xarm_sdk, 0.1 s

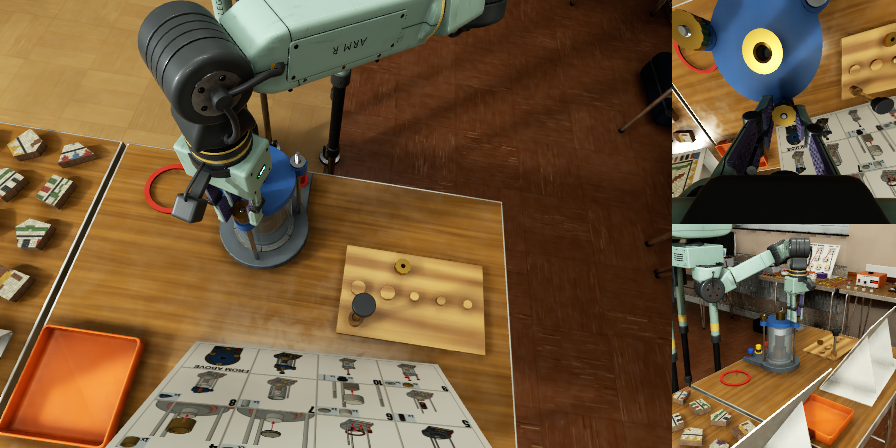R 652 23 986, 0 0 -100, 30 95 0, 28. Base. Camera 883 134 1457, -43 4 -90, -8 99 8
arm.set_servo_cartesian([651.6, 22.7, 985.7, -180.0, 0.0, 162.3])
arm.set_gripper_position(195)
base.move(0.0, 0.0, 0.0)

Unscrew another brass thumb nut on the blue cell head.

arm.set_servo_cartesian([650.5, 23.1, 985.7, -180.0, 0.0, 190.0])
arm.set_gripper_position(128)
base.move(-0.1, 0.0, 0.0)
